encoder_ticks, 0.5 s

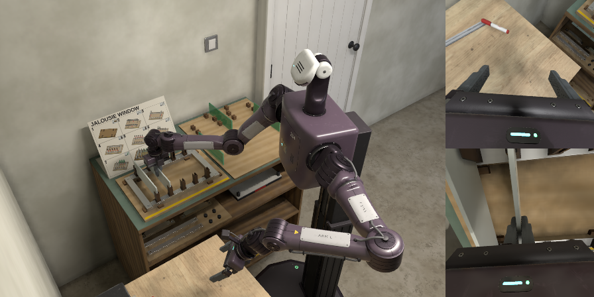R joints 36 11 15 55 14 -93 37, 599 -419 93, 0 0 -100, -94 -34 0, 6. L joints 117 93 -127 128 -42 -9 90, 473 274 265, 56 -32 -77, -50 -87 0, 110. Torso joints 890. Base. Camera 649 1083 1425, -18 -75 -63, -97 25 -2
2463,2178,2213,2672,2211,995,2471,6,3384,3102,600,3505,1566,1948,3067,110,890,0,0,2048

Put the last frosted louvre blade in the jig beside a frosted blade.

2464,2178,2212,2669,2211,997,2471,20,3384,3101,600,3504,1566,1948,3067,110,889,0,0,2048
